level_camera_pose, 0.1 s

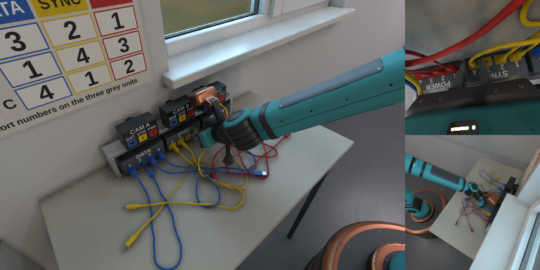R -22 479 545, -52 59 62, -77 0 -64, 25. Camera 506, -2 66 75, 100 3 0
R494620386448559562423500436025

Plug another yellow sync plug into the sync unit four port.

R494620386448559562424500436026
